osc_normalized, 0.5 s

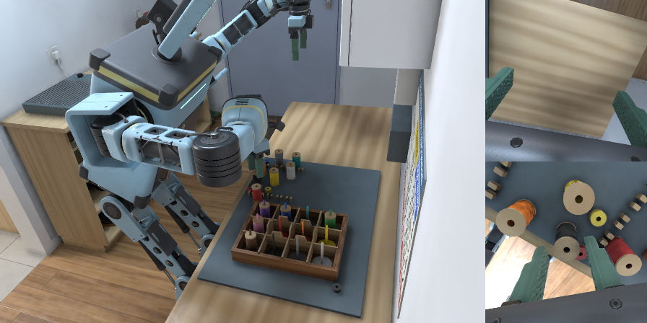R 349 -35 69, 1 0 -100, 73 -68 1, 40. L 401 344 308, 0 0 -100, 0 100 0, 110. Base. Camera 700 -957 751, -33 77 -55, 94 33 -9

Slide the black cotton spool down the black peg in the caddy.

[0.002, 0.000, -0.055, 0.000, 0.000, 0.000, 0.27, 0.000, 0.000, 0.000, 0.000, 0.000, 0.000, -1.00, 0.000, 0.000, 0.000]
